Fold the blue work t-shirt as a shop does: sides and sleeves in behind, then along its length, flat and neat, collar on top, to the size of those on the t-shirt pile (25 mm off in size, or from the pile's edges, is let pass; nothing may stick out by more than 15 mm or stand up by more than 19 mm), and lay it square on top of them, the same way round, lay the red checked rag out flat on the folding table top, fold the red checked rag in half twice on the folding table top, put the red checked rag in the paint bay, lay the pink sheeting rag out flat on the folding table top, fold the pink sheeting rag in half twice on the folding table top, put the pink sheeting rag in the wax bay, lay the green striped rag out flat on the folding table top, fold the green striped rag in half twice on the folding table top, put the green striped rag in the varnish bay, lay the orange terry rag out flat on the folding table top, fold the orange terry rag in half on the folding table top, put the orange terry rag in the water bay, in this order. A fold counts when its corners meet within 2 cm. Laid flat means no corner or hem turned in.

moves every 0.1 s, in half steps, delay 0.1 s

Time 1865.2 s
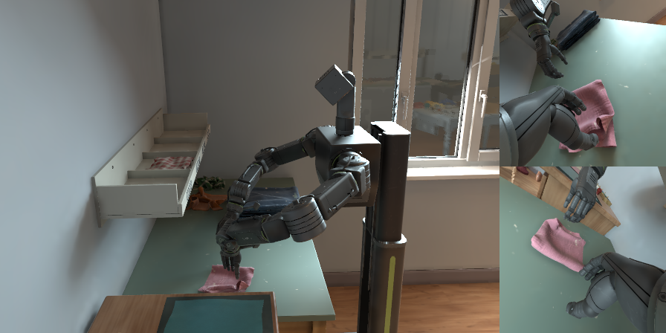C518 R477698626501600500447501415050t512508604i518570605m503571605r489571602l477573592e517644715 L484697572504600495520494402040t513486604i517433605m503433605r490434602l477433593e535620506

R494496466499494502500 L510500478507464508500t500491499i500506499m500503499l500499499
R494498466 L510500478506464507500t500504501i500499500m500500501
R495498464500494500500 L509502480505464504500m500499500l500502500
R492498465 L510500483503462504500e525486485
R492498465500494500500e478496466 L509500486499462502500i500499500e518488489
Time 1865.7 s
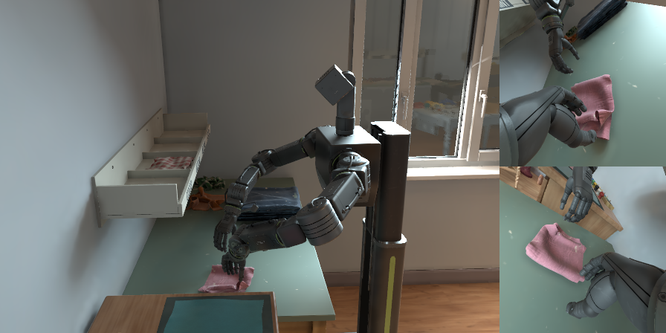C518 R476697619501600500450500413050t512508604i518570605m503571605r489571602l477573592e513645708 L486697568501600499543499410039t513486605i517435605m503434605r490434602l477432592e543619501

R489498466 L508498488497462501500
R491498467499494502500 L507498490496464500500
R492498470 L507500490494464499500m500501500
R494500471499496502500 L506500492492464498500
R493500472500496500500 L505500494492462498500
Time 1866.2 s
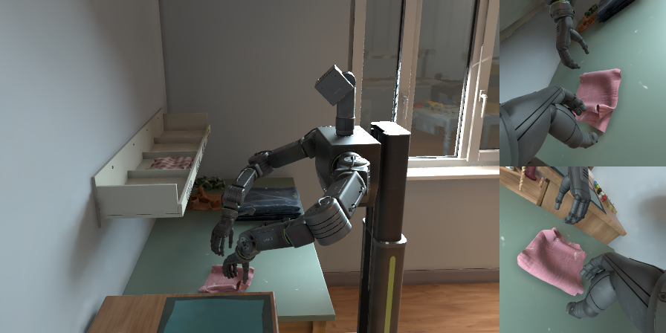C518 R473697612500600500453500412050t512508604i518570605m503571605r489571602l477573592e510644702 L487697565501600497565497424040t513487605i517434605m503434605r490434602l477432592e547618500

R493500472500496500500 L504500495490462498500
R492498474500496500500 L506500496490464498500
R493498472500496500500 L504502495488464497500
R493498472499496502500 L504502495488464497500
R492498470499496502500 L504502495488464497500
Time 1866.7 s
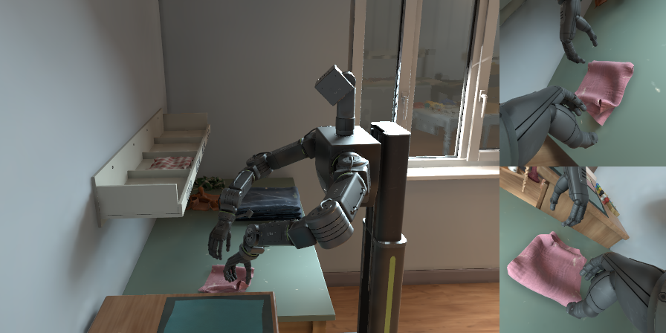C518 R472697606501600501456501410050t512508604i518570605m503571605r489571602l477573592e508645696 L488698563505599490584490446040t513487605i517434605m503435605r490434602l477432592e547620500

R490500469499496502500 L504502495488464497500
R491500463500496500500 L504504495487464499500
R491502458500496500500 L504504495487466499500
R490502445500494500500 L504506497488472497500e474504514
R490502436502494501500 L503508499490478498500
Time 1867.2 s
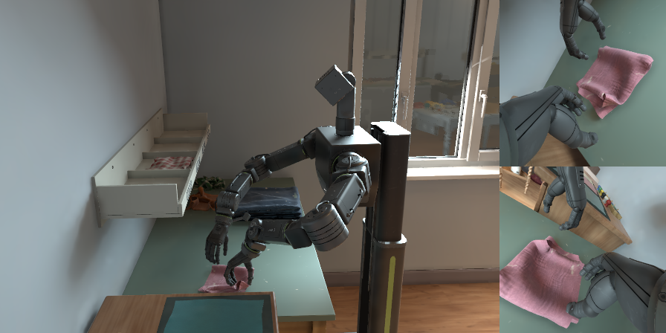C518 R469698597501600501459501409050t512508604i518570605m503571605r489571602l477573592e506645687 L489699561511598484594485470040t513487605i517434605m503435605r490434602l477432592e543623502

R491504430511496505500 L502512501495486497500
R494504429521496507500 L503516504
R496506434531498510500 L502518505498498499500
R499510440535498510500 L501522507
R500520449533500511500 L500530509
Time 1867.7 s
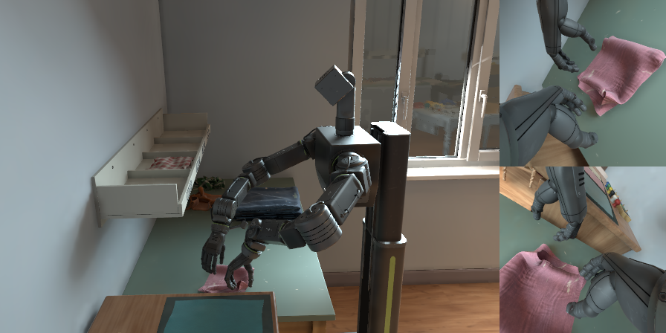C518 R467700583497599516462513409050t512508604i518570605m503571605r489571602l477573592e504642667 L489702561513597482595483476040t513487605i517434605m503435605r490434602l477432592e540624504

R501532461527500508500 L499538511
R502542477516500508500 L502540510
R502546492e514510460 L503536508
R503540499 L504526506
R503530504 L503518504
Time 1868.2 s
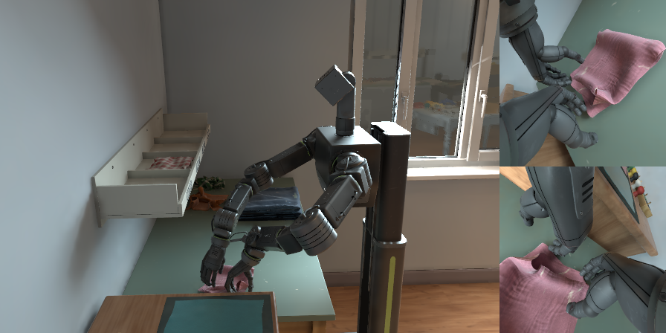C518 R467707578493596527461523411050t512508604i518570605m503571605r489571602l477573592e507642654 L488709562513597482595482476040t513487605i517434605m503435605r490434602l477432592e538628506

R504518502
hold
hold
hold
hold
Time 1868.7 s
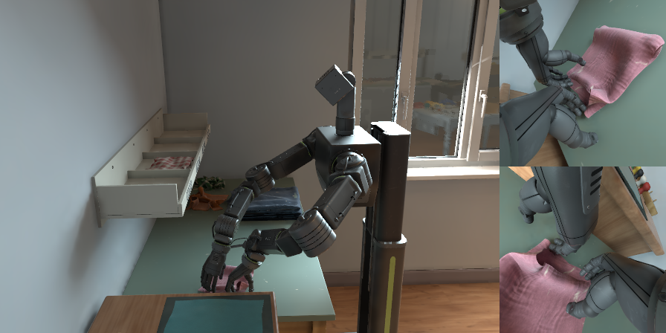C518 R467710578492596527461522411050t512508604i518570605m503571605r489571602l477573592e508643654 L489711563513597482595483476040t513487605i517434605m503435605r490434602l477432592e538629506

hold
R503498504
R502498505 L501498503
L500498504
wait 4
L504502502
hold
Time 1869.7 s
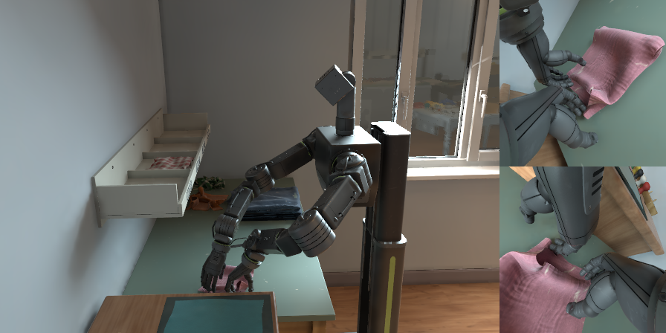C518 R467710579492596527461522411050t512508604i518570605m503571605r489571602l477573592e508643654 L488711563513597482595483476040t513487605i517434605m503435605r490434602l477432592e538629506

L502504501
L502506501
L502506501
L502506501
hold
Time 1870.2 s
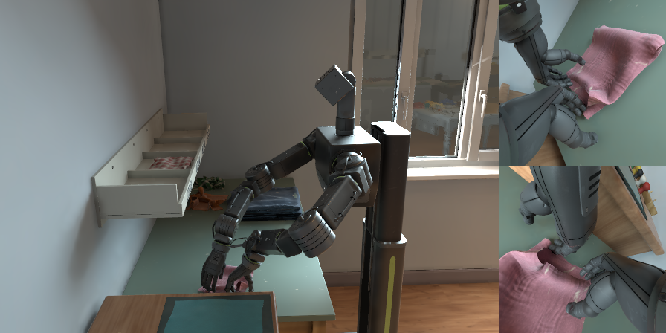C518 R467710579492596527461522411050t512508604i518570605m503571605r489571602l477573592e508643654 L488712563513598482596483476040t513487605i517435605m503435605r490434602l477432592e537629507

hold
Li501499501
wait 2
Li501498501
hold
R502500501 Li501497501
L504504500
R502502501
hold
R503502504 Li501497500
hold
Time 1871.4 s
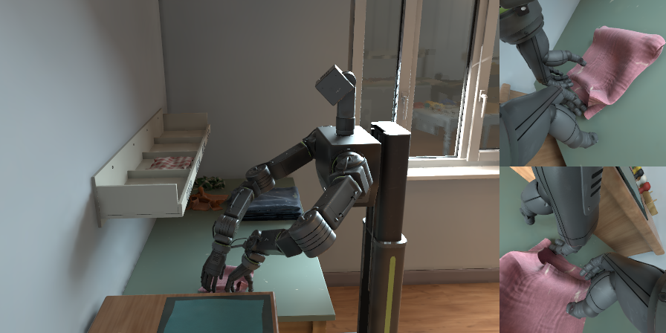C518 R467711579492596527461522411050t512508604i518570605m503571605r489571602l477573592e508644654 L488712563512598482596483476040t513487605i518435606m503435605r490434602l477432592e538629507

R501502503 Li500496500
L504504502
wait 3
R500500504i500501500
R497500505
R494500508
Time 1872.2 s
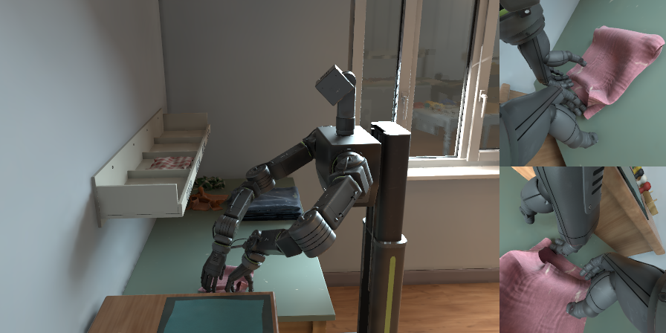C518 R467711579492596527461522411050t512508604i518570605m503571605r489571602l477573592e508644654 L488712563513598482596483476040t513487605i517435605m503435605r490434602l477432592e538629507

R489500508 Li501496500
R489500510
R487500509
R487500509
R487500509
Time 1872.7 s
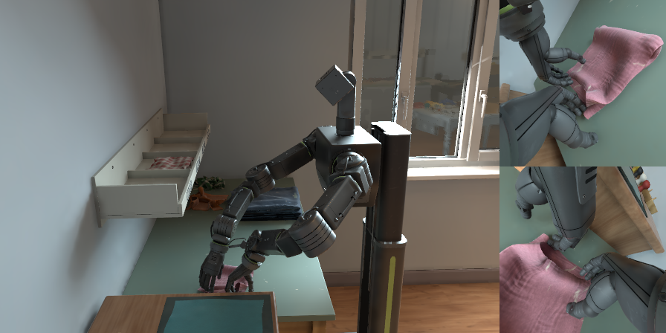C518 R464711580492596527461522411050t512508604i518571605m503571605r489571602l477573592e508644654 L488712563513598482596483476040t513487605i518434605m503435605r490434602l477432592e538629507

R489500510
R488500512i500500501
R488500512
R489500510
R491502509 L502506501i501497501
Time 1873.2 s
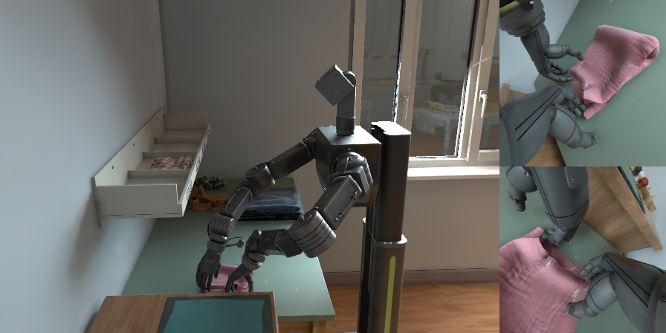C518 R462711582492596527461522411050t512508604i518570606m503571605r489571602l477573592e508644654 L488712563513598482596483476040t513487605i518434605m503435605r490434602l477432592e538629507

R492502507 L502504501
hold
R497500505503500499500i499501499
hold
R501500503
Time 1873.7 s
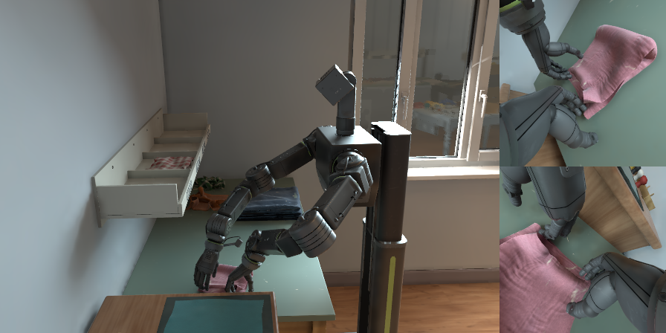C518 R461711583493596527461522411050t512508604i518570605m503571605r489571602l477573592e508643654 L488712563512598482596483476040t513487605i518435605m503435605r490434602l477432592e538629507

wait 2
Li501496500
R501498503
R501494503 Li501495500
R502490501 L504502502
R500486500i501500500 L504498500
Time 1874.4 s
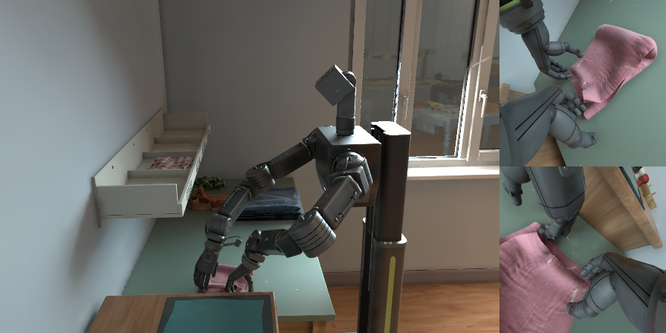C518 R461710583493596528461523411050t512508604i517571605m503571605r489571602l477573592e507643654 L488712563513598482596483476040t513487605i518434605m503435605r490434602l477432592e538629507

R500480500 L504492497
R500472500 L503484495
R502466501 L501474494i500498501
R504462502 L502464492i499502500
R505466504497500501500 L502464492500502500500i499504500
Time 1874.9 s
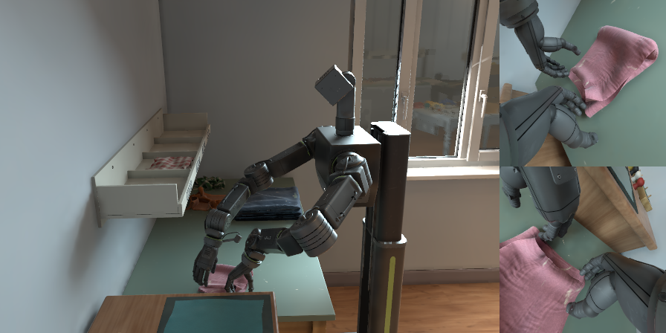C518 R460704582493596528461523411050t512508604i518571605m503571605r489571602l477573592e506641655 L488708561513597482595483476042t513487605i518431606m503435605r490434602l477432592e539627505

R504476506496500500500 L499474493502504501500
R502486510492500498500 L493484497505508503500
R503490512488500497500 L488488497509514504500
R505490518485502495500 L485490495513520506500
R505486522480502495500 L481488493514524507500
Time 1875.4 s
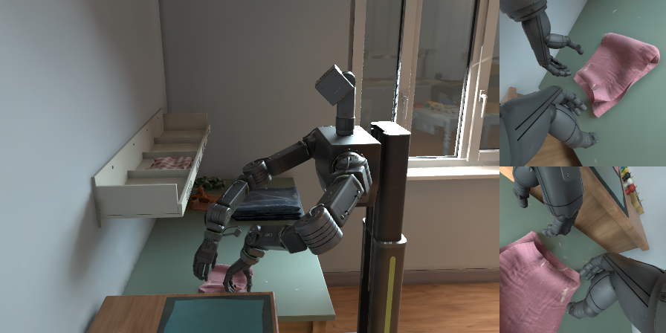C518 R461702584494597522461518410050t512508604i518571605m503571605r489571602l477573592e505641661 L487705560510598485594486468040t513487605i518434606m503435605r490434602l477432592e542625503

R503484528478502494500 L479488493516528508500
R502484529477502493500 L477486493516530508500
R504488530478504494500 L476488495515532505500
R504490530480504495500 L474488494515532505500
R505490531484504497500 L473490496513534506500
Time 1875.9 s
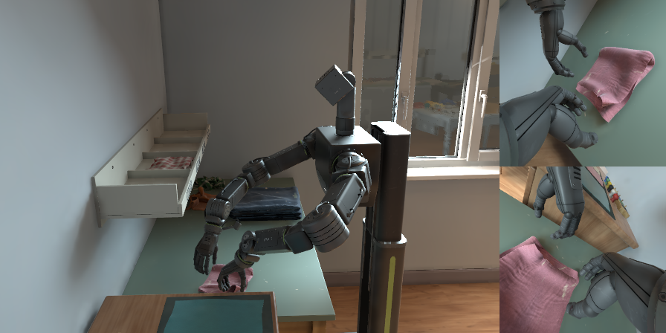C518 R461699589498600507460506409050t512508604i518571605m503571605r489571602l477573592e504643673 L481703559504600495585494448040t513487605i518434606m503435605r489434602l477432592e545622501

R504490533486504496500 L472490498511534505500
R506492534491504496500 L473492501507534503500e470474512
R506496534493504497500e502500538 L471494500504534502500
R508498535496504498500 L471496500501534503500
R507498536498504499500 L471496502501536503500
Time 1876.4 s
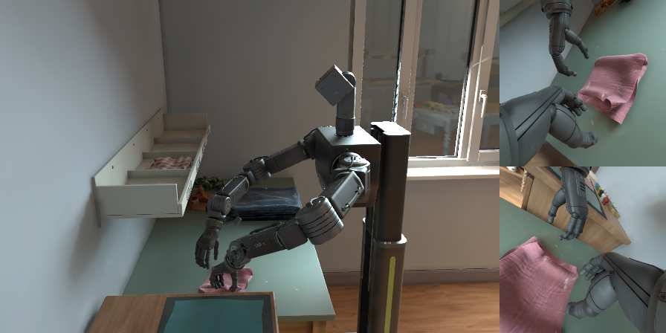C518 R462698595500600500457500410050t512508604i518571605m503571605r489571602l477573592e505644682 L475702559501600499570498428040t513487605i518434606m503435605r489434602l477432592e540617503

R509500537500504500500 L471496504502536501500
R510500536500504500500 L473498505500536500500
R512500536500506500500 L474498508500536500500
R510498540500506500500 L476498509500536500500
R511498538500506500500 L478498510502534501500
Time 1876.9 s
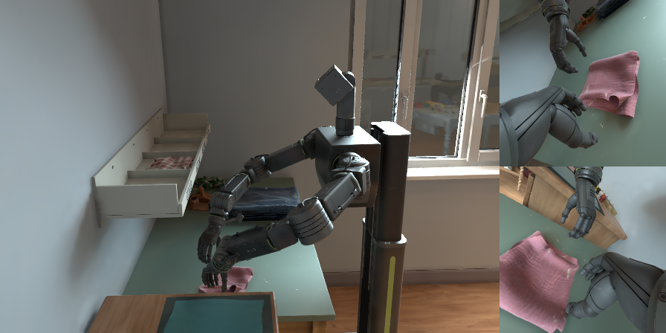C518 R463698602500600500454500411050t512508604i518571605m503571605r489571602l477573592e506645690 L469701560501600499549499413040t513487605i518434606m503435605r489434602l477432592e535621507

R510498536 L481498509502532501500
R509500528500504500500 L485498508502526501500
R508500521 L489498506499520502500
L491496505499512502500
hold
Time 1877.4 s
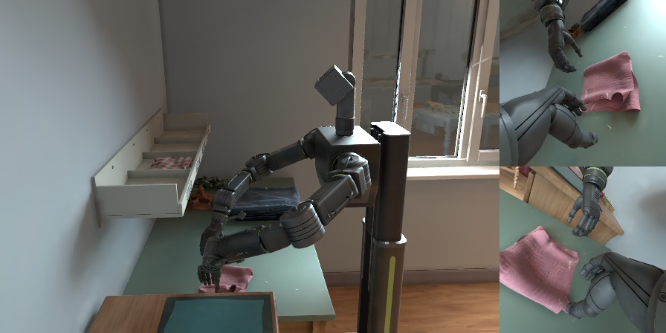C518 R465698608500600500452500412050t512508604i518571605m503571605r489571602l477573592e508645695 L465701561501600500533500405040t513487605i518434606m503435605r489434602l477432592e531625510

hold
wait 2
R502498501503500499500 L505498503500496500500
R502500496505498498500 L509496504500492500500
R503500493510494498500 L517494506500486500500
R503500488515490496500 L521490507500480500500
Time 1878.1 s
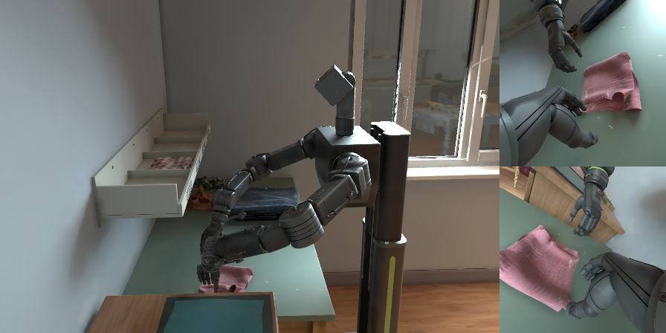C518 R465698607501600502452502412050t512508604i518571605m503571605r489571602l477573592e507645693 L466701561501600500535500406040t513487605i518434606m503435605r489434602l477432592e532624509

R503498484520488496500 L526490510499474502500e513476486
R503498479522486495500 L529488514499468502500e517468483
R503502479522488495500 L531490514500466500500e513464486
R501504478520488496500 L532490517500464500500e512466488
R501504478514492498500 L529492518500464500500e508476493
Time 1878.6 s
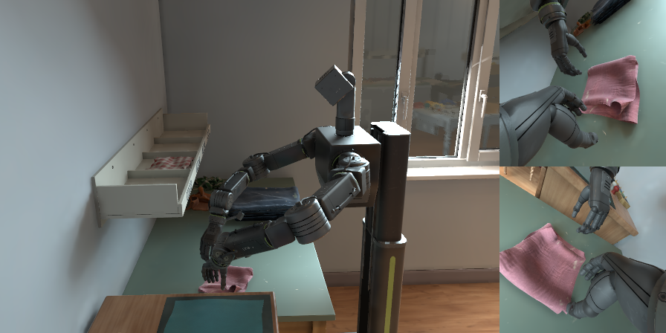C518 R465699604503599516460516410050t512508604i518571605m503571605r489571602l477573592e504641684 L471699563500600499553499415040t513487605i518434606m503435605r489434602l477432592e535618506

R500504480509494500500 L529494522501464498500e507486494
R500506482 L527496523499466493500e504496497
R500508485 L524496524497466488500
R500510487 L520498523494468484500
R500512487500500500500 L517500521493470481500
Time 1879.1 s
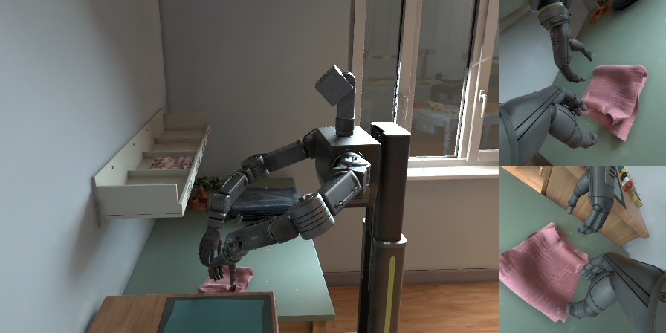C518 R465700600503598521463521409050t512508604i518571605m503571605r489571602l477573592e503641678 L476699567505600498572496431040t513487605i518434606m503435605r489434602l477432592e536616505

R500514487 L513500519492472479500
R500516487 L513502519491474476500
R498518486 L511504518491476476500
R499520484 L511506518492480479500
R497522483 L508512515495486487500
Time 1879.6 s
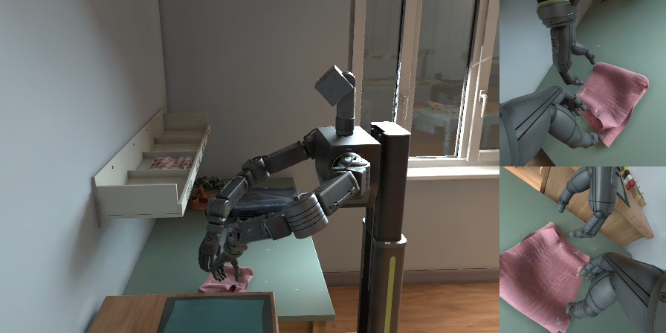C518 R464704597504598522463521409050t512508604i518571605m503571605r489571602l477573592e504643673 L479699570521598496582480446040t513487605i518434606m503435605r489434602l477432592e531617509

R497524483 L506518511
R498522481 L503526508
R496518480 L502530505
R495514478 L503528504
R493510477 L503524504
